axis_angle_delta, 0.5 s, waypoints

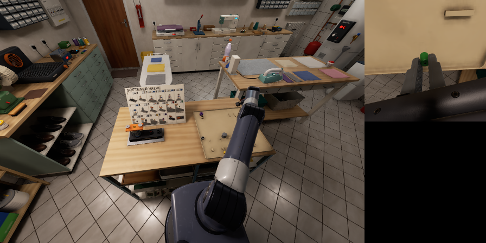R 622 -460 68, 5 -22 -98, 97 25 -1, 12. Base. Head -8 49. Camera 19 140 754, 65 -10 -75, -15 -99 0

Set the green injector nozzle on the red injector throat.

position: -1.0 12.3 4.3; rotation: -0.05 0.02 -1.00 3.7; gripper: 0.6
head: -0.1 0.0
